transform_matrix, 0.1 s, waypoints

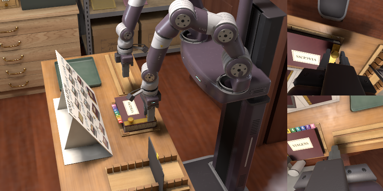R 396 -169 977, 0 0 -100, -6 -100 0, 0. L 371 84 933, -1 1 -100, 0 100 1, 33. Base. Camera 842 1343 2129, -26 -73 -63, -95 32 2
right matrix: 0.998 -0.058 -0.004 0.396 -0.058 -0.998 -0.001 -0.169 -0.004 0.001 -1.000 0.977; gripper: 0.000
left matrix: -1.000 0.002 -0.010 0.371 0.002 1.000 0.008 0.084 0.010 0.008 -1.000 0.933; gripper: 0.033
base: 0.000 0.000 0.000

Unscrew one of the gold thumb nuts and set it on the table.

right matrix: 0.998 -0.058 -0.004 0.396 -0.058 -0.998 -0.001 -0.169 -0.004 0.001 -1.000 0.976
left matrix: -0.996 0.089 -0.005 0.371 0.089 0.996 0.003 0.085 0.005 0.002 -1.000 0.933; gripper: 0.025
base: 0.001 0.000 0.001
